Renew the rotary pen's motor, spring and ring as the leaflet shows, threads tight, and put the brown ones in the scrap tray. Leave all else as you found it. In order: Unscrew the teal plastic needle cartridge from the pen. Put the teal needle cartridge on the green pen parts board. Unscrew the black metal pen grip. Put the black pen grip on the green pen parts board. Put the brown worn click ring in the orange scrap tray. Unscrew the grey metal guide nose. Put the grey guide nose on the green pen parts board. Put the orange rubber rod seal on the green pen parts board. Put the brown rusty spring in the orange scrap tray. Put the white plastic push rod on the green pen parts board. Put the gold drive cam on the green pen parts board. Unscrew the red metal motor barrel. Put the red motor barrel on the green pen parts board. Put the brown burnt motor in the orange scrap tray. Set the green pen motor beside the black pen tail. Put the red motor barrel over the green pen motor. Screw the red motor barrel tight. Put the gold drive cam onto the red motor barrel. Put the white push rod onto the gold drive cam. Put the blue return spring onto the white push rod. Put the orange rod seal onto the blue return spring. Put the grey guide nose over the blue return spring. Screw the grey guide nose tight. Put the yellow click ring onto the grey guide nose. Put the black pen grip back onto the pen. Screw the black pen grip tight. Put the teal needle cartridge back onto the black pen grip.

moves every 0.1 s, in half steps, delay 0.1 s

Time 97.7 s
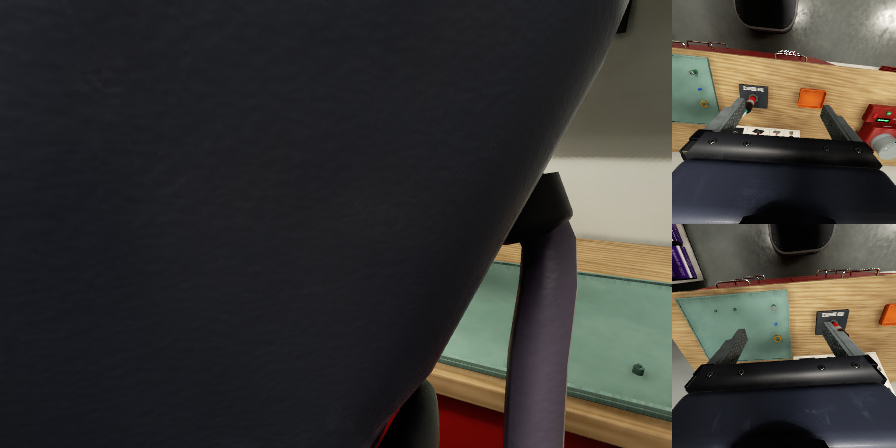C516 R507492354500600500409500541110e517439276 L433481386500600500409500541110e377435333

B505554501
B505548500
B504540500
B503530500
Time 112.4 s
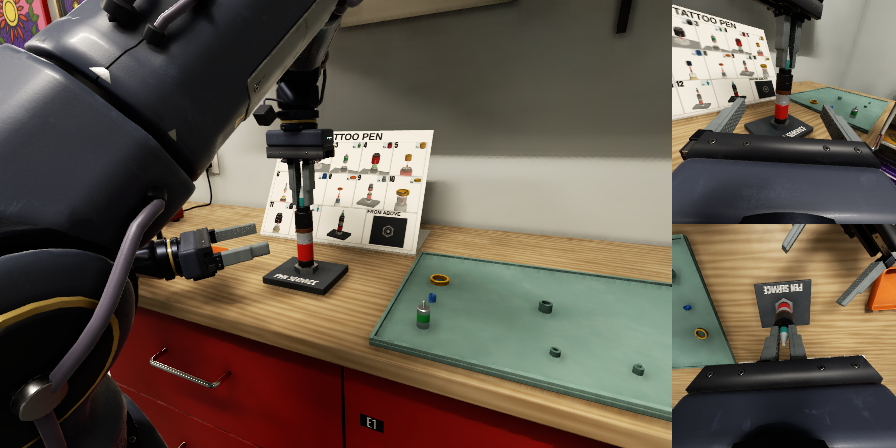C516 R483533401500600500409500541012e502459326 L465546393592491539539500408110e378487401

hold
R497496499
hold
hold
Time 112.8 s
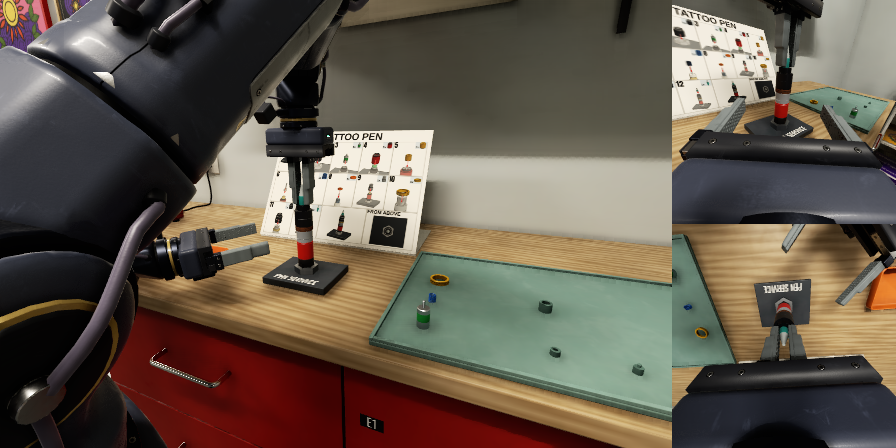C516 R483533401500600500409500541012e502459326 L465546393592491539539500408110e378487401

R499496498
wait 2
R499500498 L507500501501500502494
R499502498 L518502506499500503481
R499504498 L529504512499500503500
R499504498 L535506516499498503469
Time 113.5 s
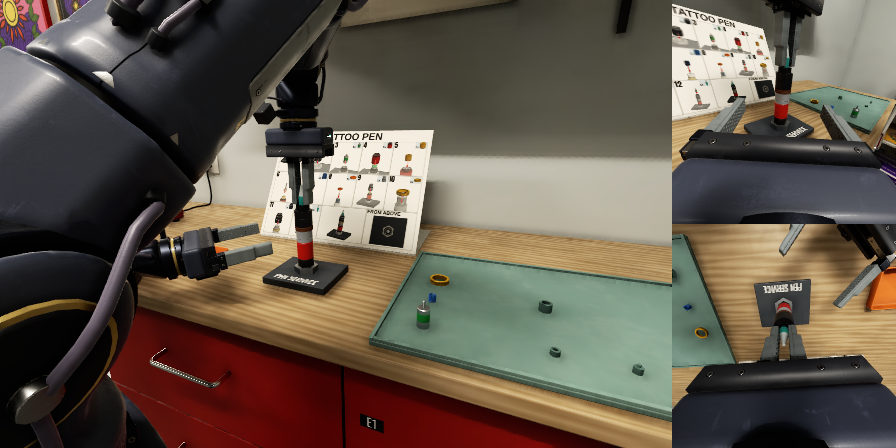C516 R483534401500600500409500541012e502459326 L468546394592493539539500408110e380487400

L539506516498500505500
L539506516498500505472
L537506517498500505500
L539506516498500505488
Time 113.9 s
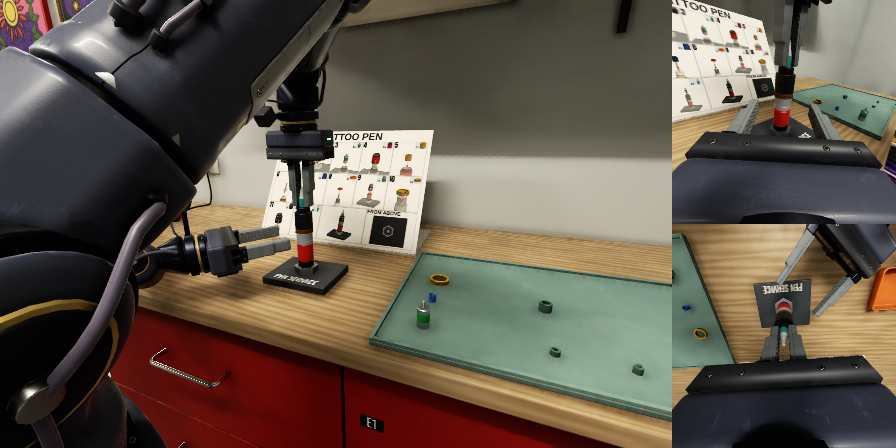C516 R483534401500600500409500541012e502460326 L476548398592496539539500408066e384487399

L537506515
L534506514500500504494
L527504513500500504500
L521502509499500503500
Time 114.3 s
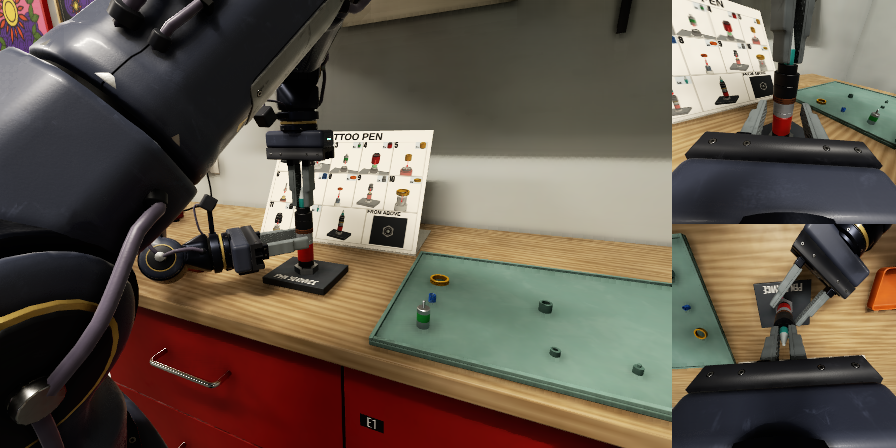C516 R484534401500600500409500541012e502460326 L484549402592499539539500408048e388487398

hold
hold
hold
hold
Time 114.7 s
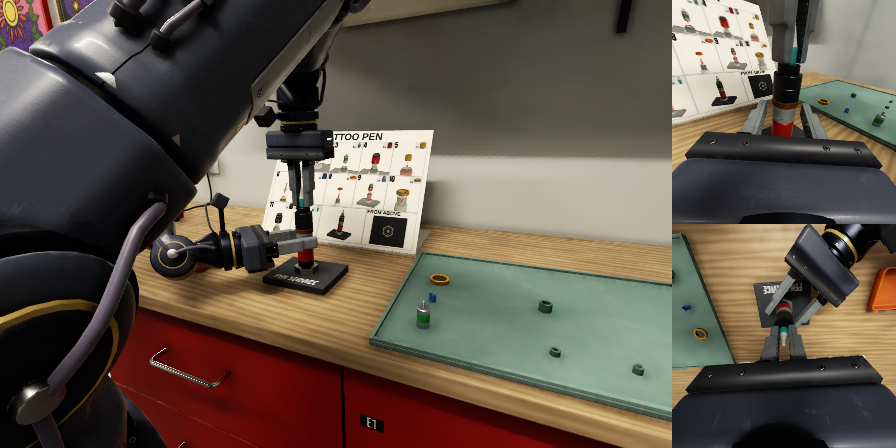C516 R484534401500600500409500541012e502460326 L486550403592500539539500408048e389487398

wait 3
L499498498500500500460
L499498498500500500460
L499498498500500500460
hold
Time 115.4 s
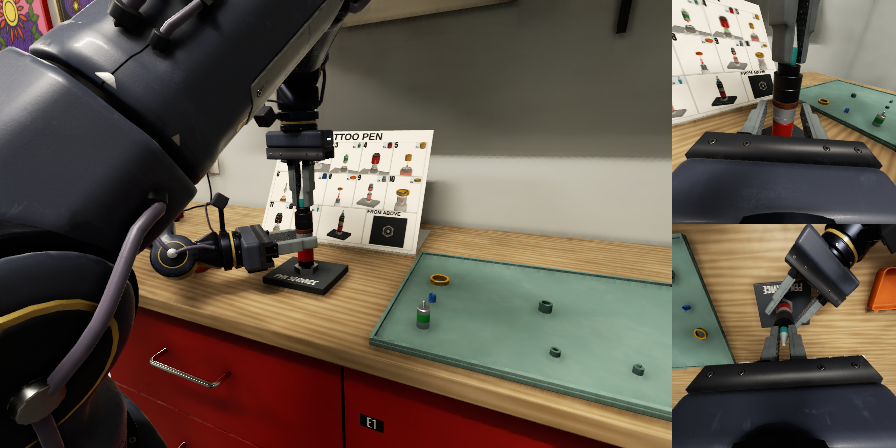C516 R484534401500600500409500541012e502460326 L487550403592500539539500408038e389487398

L499498498500500500462
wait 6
R497496499
R499494498
R499492498
R499490498
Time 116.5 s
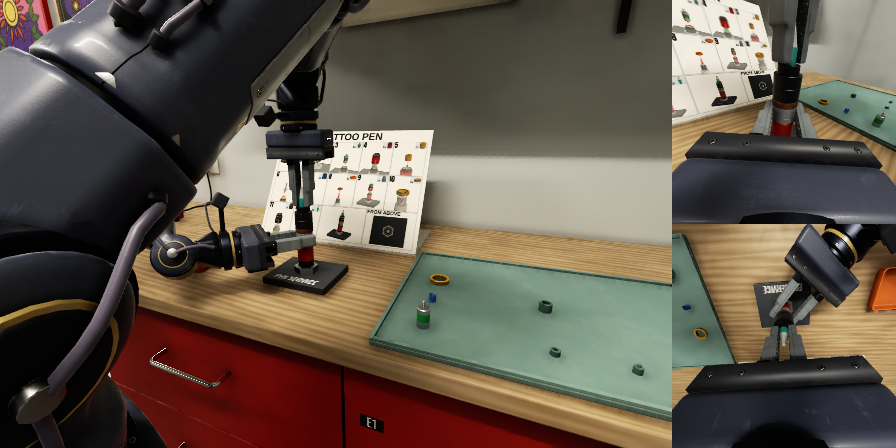C516 R484534401500600500409500541012e502459326 L487549403592500539539500408029e389487398

hold
hold
R497492499
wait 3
R499494498500484500500
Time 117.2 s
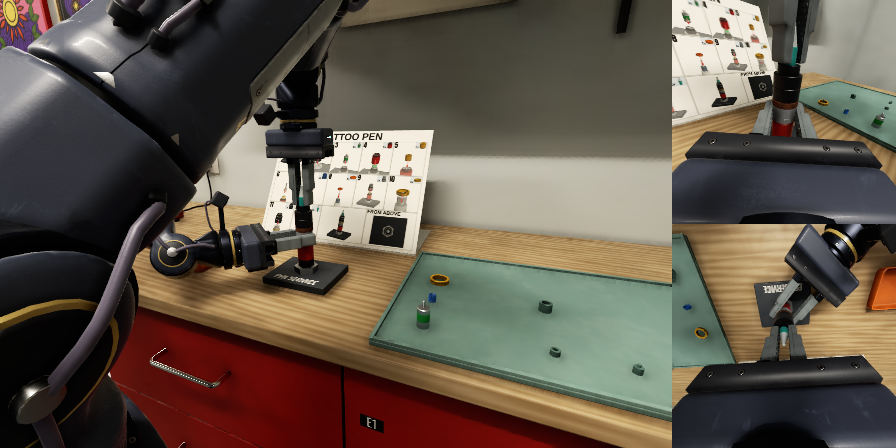C516 R483534401500600500409500541012e502459326 L487549403592500539539500408029e389487398

R497494497500468500500
R498494496500460500500
R498494496500460500500
R499496498500460500500
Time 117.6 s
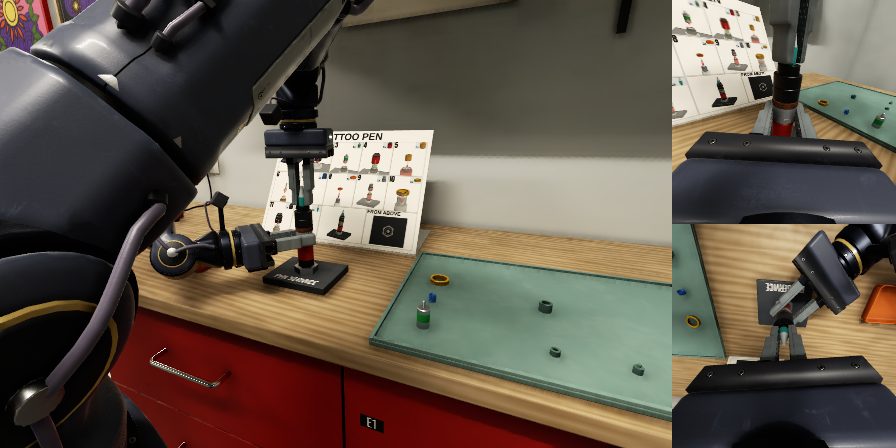C516 R483534401500600500402500520012e503460326 L487549403592500539539500408029e389487398

R497496499500460500500
R499496498500460500500
R499496498500460500500
R499496498500460500500
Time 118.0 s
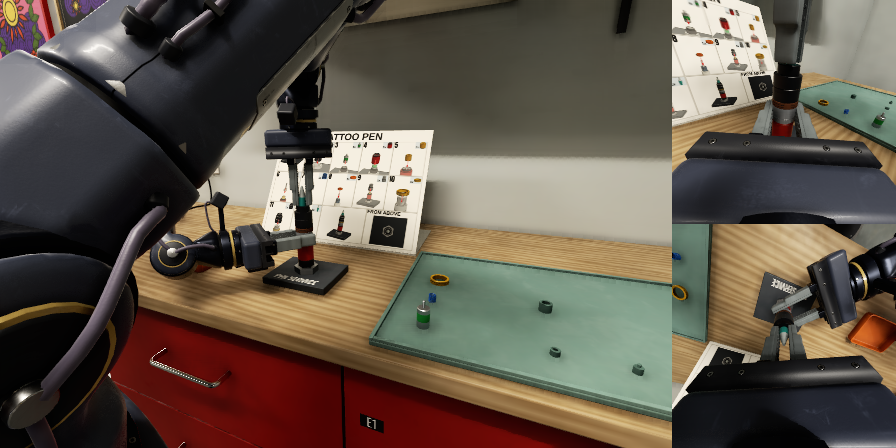C516 R483534401500600500400500490012e504461327 L487549403592500539539500408029e389487398

R499496498500464500500e511512506
R499496498500478500500
R498496496500492500500
hold
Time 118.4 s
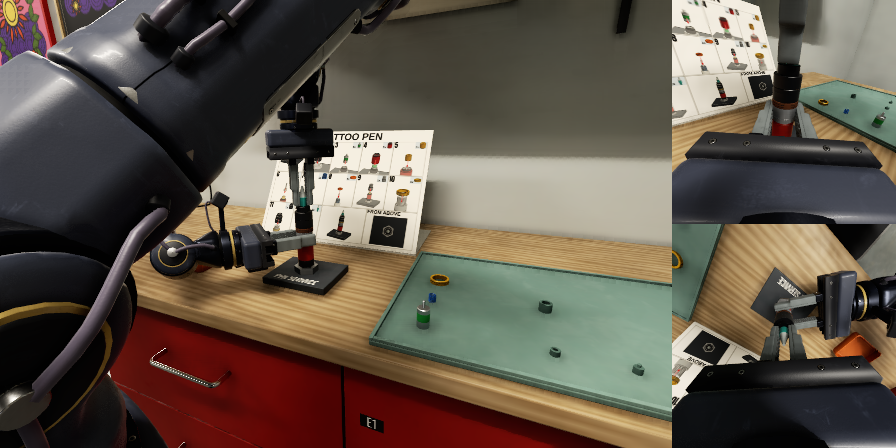C516 R483534401500600500405500469012e506463327 L487549403592500539539500408029e389487398

hold
hold
R499496498500484500500
R499496498500468500500
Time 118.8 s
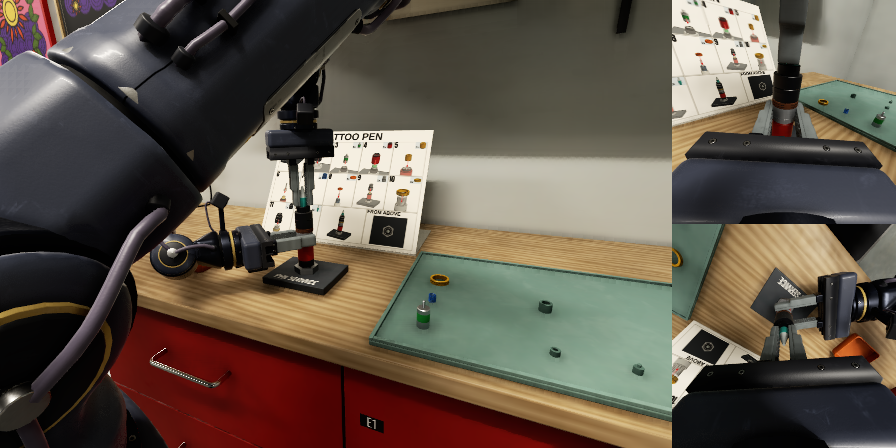C516 R483534401500600500406500465012e506463327 L487549403592500539539500408029e389487398

R499494498500462500500
R497494499500460500500
R497494499500462500500
R499496498500462500500
